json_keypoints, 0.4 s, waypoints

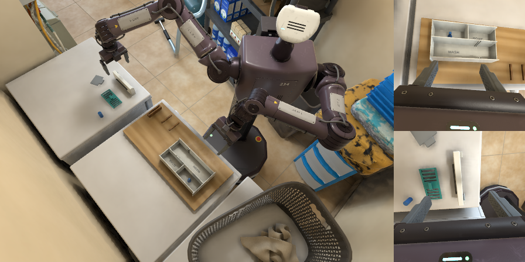R -62 -731 169, 0 -1 -100, -75 67 0, 110. L 341 -225 196, 35 -49 -80, -71 -69 11, 79. Base. Camera 755 -295 1149, -44 0 -90, -7 100 3
{"right": {"points": [-61.3, -729.9, 288.9, -13.2, -774.2, 169.2, -110.1, -687.8, 168.7]}, "left": {"points": [299.0, -167.0, 292.3, 305.6, -259.7, 201.6, 376.5, -190.8, 190.8]}, "base": [0.0, 0.0, 0.000]}

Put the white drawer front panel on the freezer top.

{"right": {"points": [-61.8, -729.1, 310.5, -13.6, -773.1, 190.8, -110.4, -686.7, 190.3]}, "left": {"points": [298.7, -166.6, 291.7, 294.3, -269.7, 202.5, 387.0, -179.7, 188.4]}}
